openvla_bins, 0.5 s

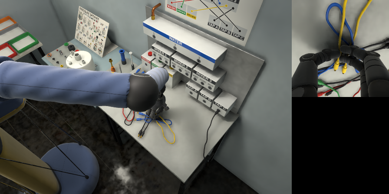R 68 110 1340, 0 61 79, -76 51 -39, 0, tips 0 -11 160, 15 8 162, -15 8 161. Base. Camera 1961, -6 -60 -80

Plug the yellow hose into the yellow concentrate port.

130 118 115 135 133 132 0 128 128 128 128 128 128 128 128 128 128 128 128
